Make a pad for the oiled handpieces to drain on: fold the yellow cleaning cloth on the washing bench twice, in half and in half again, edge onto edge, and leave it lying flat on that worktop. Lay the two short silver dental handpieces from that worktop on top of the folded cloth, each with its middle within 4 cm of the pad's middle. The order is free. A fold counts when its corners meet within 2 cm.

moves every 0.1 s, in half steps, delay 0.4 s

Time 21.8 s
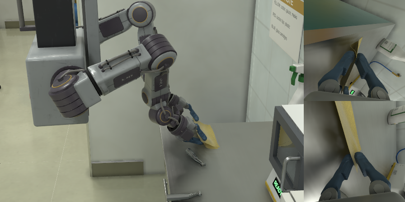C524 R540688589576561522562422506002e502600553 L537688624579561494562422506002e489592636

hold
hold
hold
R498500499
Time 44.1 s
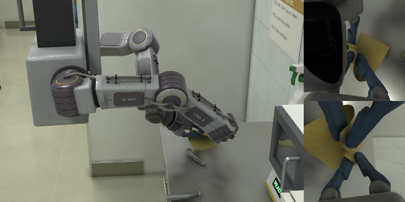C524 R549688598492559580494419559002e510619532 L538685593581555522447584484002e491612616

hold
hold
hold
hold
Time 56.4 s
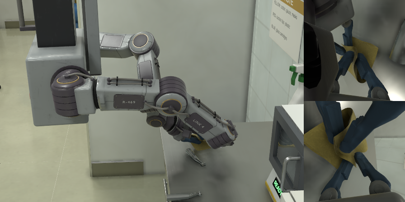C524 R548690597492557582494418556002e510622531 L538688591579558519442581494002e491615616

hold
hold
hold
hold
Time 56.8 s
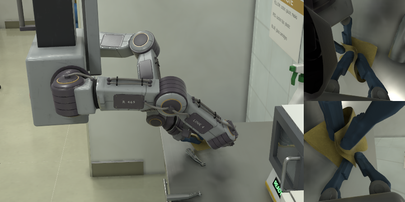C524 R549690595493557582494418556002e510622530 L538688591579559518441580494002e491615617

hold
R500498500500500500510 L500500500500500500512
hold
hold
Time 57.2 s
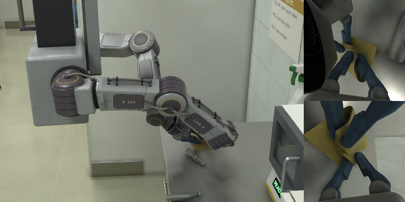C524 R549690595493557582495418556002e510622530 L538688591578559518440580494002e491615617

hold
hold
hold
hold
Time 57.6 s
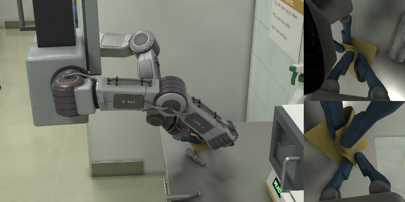C524 R549690595493557582495418556002e510622530 L538688591578559518441580494004e491615617

hold
R500498489 L483496500497502503500
R502492471 L454488498495506509500
R503484456497498501500 L436474500489510517506e501450526
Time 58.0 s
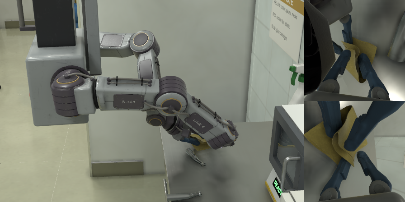C524 R549690595493557582495418556012e510621530 L538688591578559518441580494014e491615617

R502478449489498500500 L440460505487510529500e499422549
R503472452483498500500 L458448514486510537513e498410578
R502468456477500498500 L475440521486510544500
R497468463476504502503 L486442525486510544512
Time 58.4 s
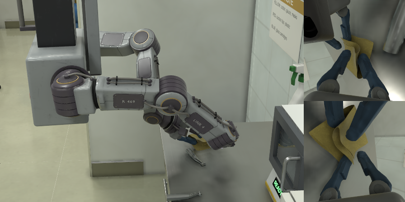C524 R549689592493557582495418556012e510621529 L534687591577562515438578494014e492613618

R492474469475510504503 L493448530487508540500
R488480476474520507505 L501462537490506533505
R486486480474530512500 L505474543495504526500
R482490485475536514503 L510484548497502518505
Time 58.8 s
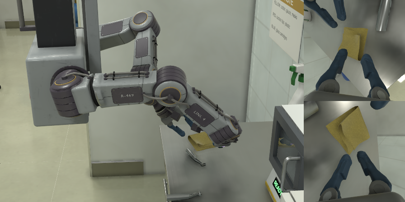C524 R549684584493564577494423564012e509613527 L527679593564577506423564492029e491601628

R481494487475540516500 L512490549500500517500
R481494489475540516503 L511492551501498515504
R481494489475540516500 L511492551501498515500
R479494488475540516503 L511492551499498515504
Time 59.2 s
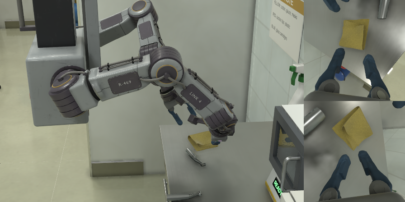C524 R548681580499574567506433574018e507601529 L527673599549587500413548492038e490594644

R479494488475540516500 L511492551499500515500
R479494488475540514503 L513490552501500515505
R479494488475540514500 L513490552501500515500
R479494488475540514503 L513490550501500515505e491504531
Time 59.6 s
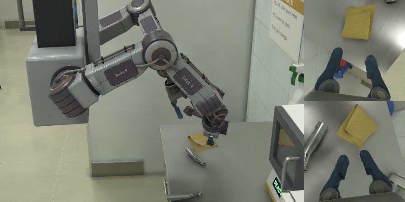C524 R544680578506583556530445578024e503591533 L529671607541591500409541491046e488593652

R479494488475542516500 L511492551501498515500
R479494488475542516503 L511492551501498515504
R478492490475540516500 L511492551501498515500
R476492489475540516503 L513490550501500513504
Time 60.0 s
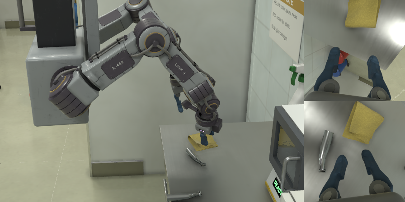C524 R541679576510590542552459575030e498584538 L531670616533595500406532491054e486592659

R476492489477540515500 L512492549501500513500
R477492487477540515503 L511492551501500515505
R477494487475542514500 L511492551499498515500
R477494487475540516503 L511490551499498515504
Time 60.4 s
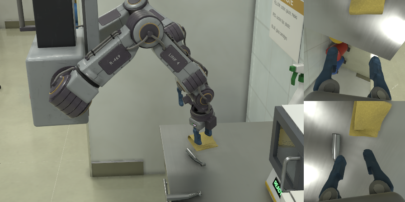C524 R537678574510596526572475565035e493580544 L532668625524597500403524491062e485593663

R478494490477540515500 L512490547500500513500
R482494491482530513500 L509492538500500511500
R489496496489518507500 L507496522
hold
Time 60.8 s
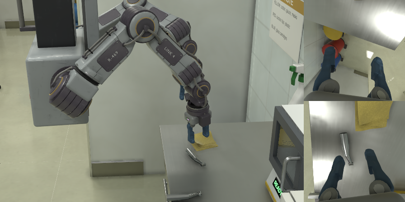C524 R533677572506599511587489548041e490578548 L534667633516599500402516491070e484593665

R498500499497502501500
hold
hold
L499514480501494503492
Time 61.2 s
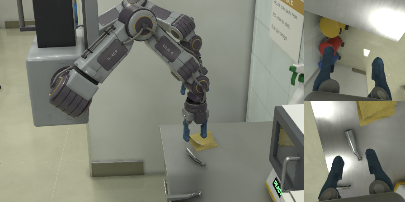C524 R531676571501600501594499533042e488577551 L536666639510600500401510491072e483592665

L498532459500488504481
L497550433499482508500
L497560418498478510474
L498566409498476512500e541552430
L498568408498476510487e537554424
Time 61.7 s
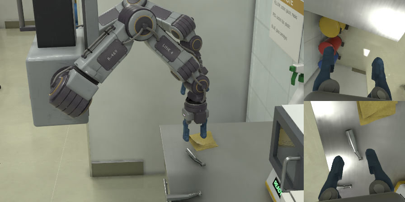C524 R530676571500600500594500533042e488577551 L536666639510600500401510490072e484592664

L502564415499480508500e531554424
L504558427500486506500e521548431
L508548443
L510538457
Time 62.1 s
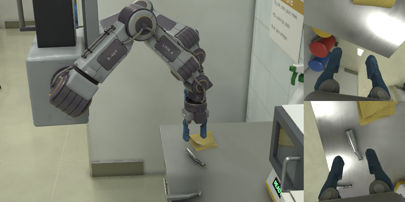C524 R530676571500600500594500533042e488577551 L535675626504600501402504478042e490598655

L511526466
L509516469
L509508471
L508506473
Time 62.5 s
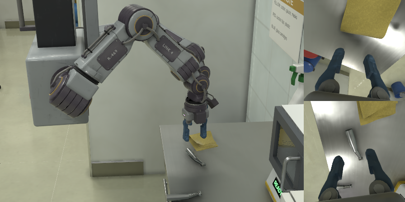C524 R531676571500600500594500533042e488577551 L536685613499600501405499469038e494607643

L509506476
L508506479
L507506481
L506508485
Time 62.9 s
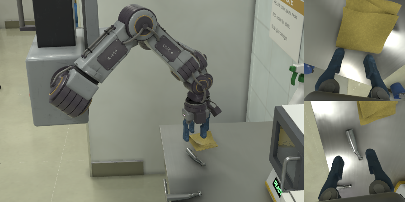C524 R531676571500600500594500533042e488577551 L538689608499600501405499469038e495610636

L505510487
L504510489
L503510493
L501508496
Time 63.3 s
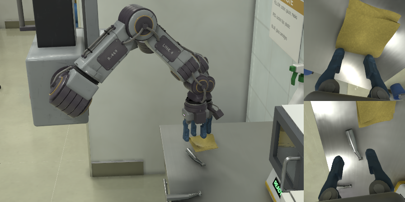C524 R531676571500600500594500533042e488577551 L539690604499600501405500469038e495612631

L501508498
L501506498
hold
hold
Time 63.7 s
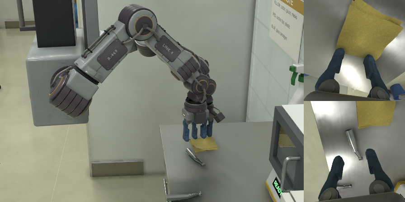C524 R530676571500600500594500533042e488577551 L540692602499600501405500469038e494614628

hold
R498516499 L499476502498500499500
R498530499499498502500 L498450506499500497508
R496538499 L490428528
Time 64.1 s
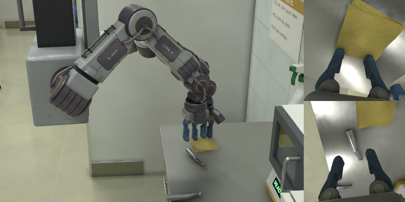C524 R531676571500600500594500533042e488577551 L540693602499600501405500469038e494614628

R498536499 L480422554500500500516
R498532499500498500500e517518496 L469426576
R497530501e517518494 L465432589499500502511
R498532499e517520496 L462438595
R498536499e516522502 L461444594500500500510
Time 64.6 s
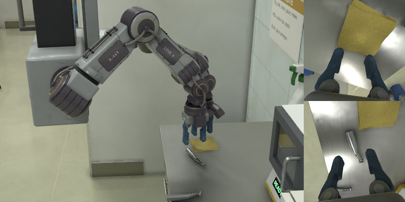C524 R530679570500600500594500534042e490580552 L539686603501600500405501469044e494609631

R498538499 L463454587
R500538500 L469464576499500502505e463460565
R500532500 L476474559
R500526500e513518499 L483480547
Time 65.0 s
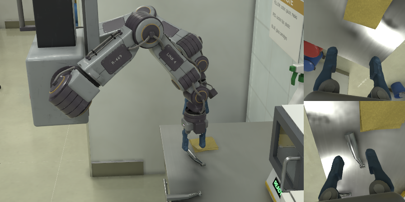C524 R530685570499600500594501535042e493583551 L534675616501600500405501469063e491599648

R500516500e510512495 L488488527
R500508500500498500500 L494494515
L498498506502500501500
R498500499500500500466
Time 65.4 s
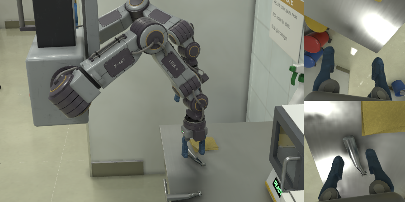C524 R530691570499600500594501535042e496587552 L529668629501600499405501469072e485593661

L500500500
hold
hold
hold
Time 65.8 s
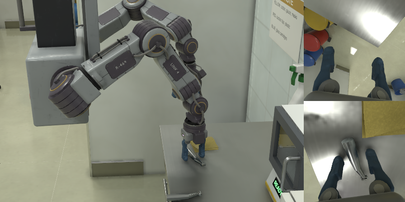C524 R530693570499600500594501535042e497589552 L527666633500600499405500469072e483591664

hold
hold
hold
hold
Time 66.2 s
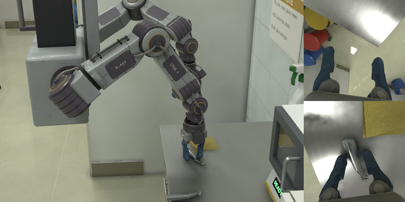C524 R530693570499600500594501535026e497588552 L527666633500600500405500469072e483591663

hold
R503468503
R504440508
R509434516500512500500
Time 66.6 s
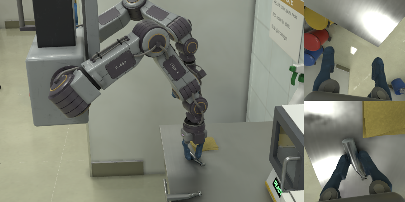C524 R530693570499600500594501535017e497588552 L527666633500600500405500469072e484591663

R511452523500524500500
R510474525500538500500
R511486523500544500500
R509492521500546500500
R509494521500548500500
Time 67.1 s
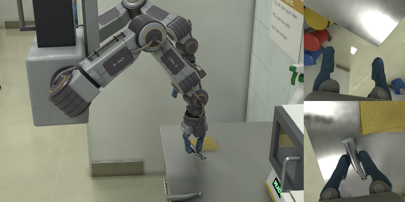C524 R530686571500600500594500534017e494584551 L527666633500600500405500469072e484591663

R509496522500548500500
R511498523500548500500
R512498526500546500500
R512500526500546500500
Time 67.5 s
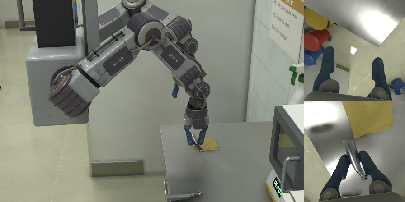C524 R532683575500600500599500511017e494584551 L527666633500600500405500469072e484591663

R513500528501548498500
R513500528501548498500
R511500528500548500500
R511498528500548500500
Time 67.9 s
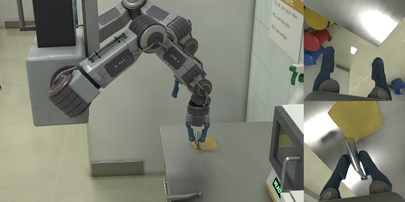C524 R534682579499600500599501483017e495586551 L527666633500600500405500469072e484591663

R511500528500548500500
R513500528501546498500
R513500528500546500500
R513500528500548500500
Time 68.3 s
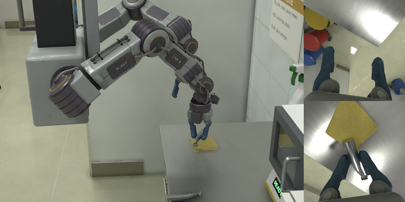C524 R536682584500600500590500457017e496588552 L527666633500600500405500469072e484591663

R512500526500548500500
R511502523501548498500
R509502522501548498500
R509502521500548500500
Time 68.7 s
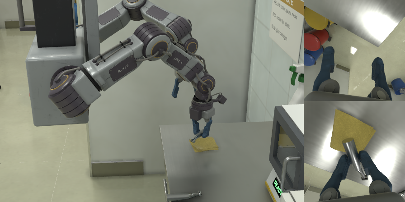C524 R538682588500600500575500434017e498592554 L527666633500600500405500469072e484591663

R508504520500548500500
R508508518500544500500
R509522522500536500500
R510536525500524500500
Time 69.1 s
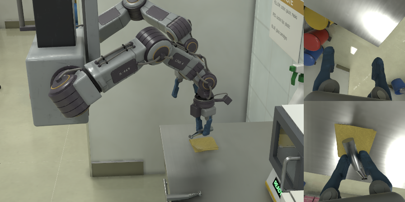C524 R539682593500600500553500415017e498596557 L527666633500600500405500469072e484591663

R509548521501514498500
R505550510501506498511
R501536503
hold
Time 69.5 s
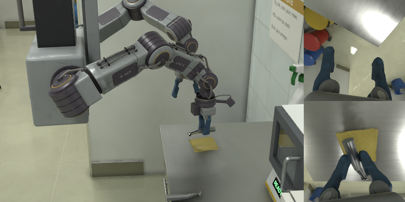C524 R541684596500600500530500405017e499600559 L527666633500600500405500469072e484591663

hold
hold
hold
hold
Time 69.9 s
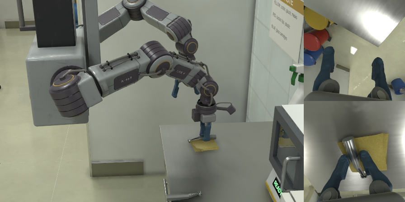C524 R542691598500600500523500403023e499608562 L527666633500600500405500469072e484591663

R502470501
R500440496
R493418474
R484418447500502500503
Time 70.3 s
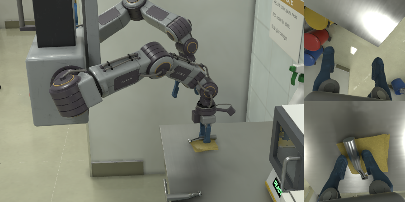C524 R542692598500600500524500403028e500608562 L527666633500600500405500469072e484591663

R474440416
R465466393499504502505e505428401
R459486380e504442393
R458494373499504502500e500452391
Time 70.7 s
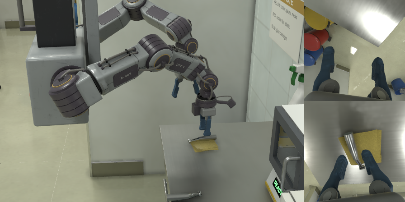C524 R541683596501600500524500403028e499602560 L527666633500600500405500469072e484591663

R458498373e491458394
R458498373499504502503e485464396
R458500373
R458498371499504502500
